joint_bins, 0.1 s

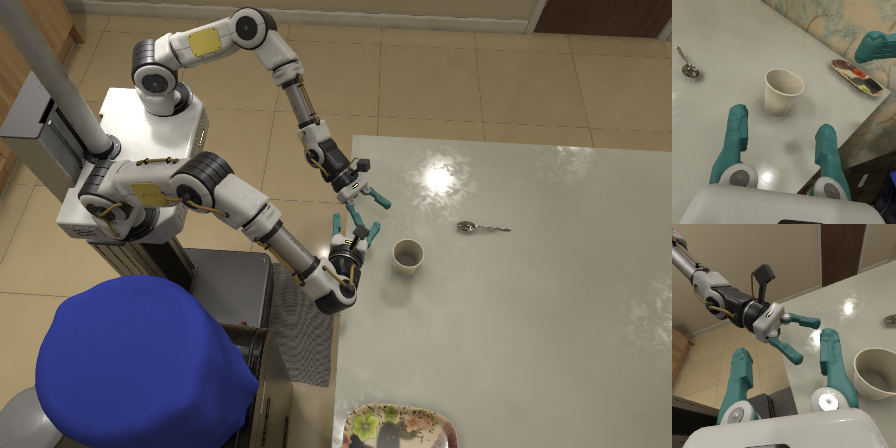R joints 9 55 -21 71 -95 -100 -128, 573 -188 175, 16 95 -27, 99 -17 0, 72. L joints 13 64 48 92 156 23 -25, 613 -118 100, 68 -66 -31, -69 -72 3, 72. Torso joints 861. Camera 566 -697 1087, -3 48 -87, 100 7 0

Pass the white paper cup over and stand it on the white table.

done
